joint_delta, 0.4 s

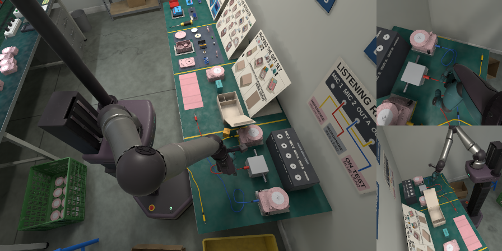R joints 50 60 47 118 69 -36 -6, 508 -50 142, 37 51 -78, 12 -85 -51, 10, tips 17 29 107, 18 64 108, 7 43 74, -10 40 66, -21 39 60. Torso joints 879. Base. Camera 402 -338 997, -12 49 -87, 99 4 -11

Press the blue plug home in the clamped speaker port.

R476494450461440433506501t500500500i500500500m500500500r500500499l500500500
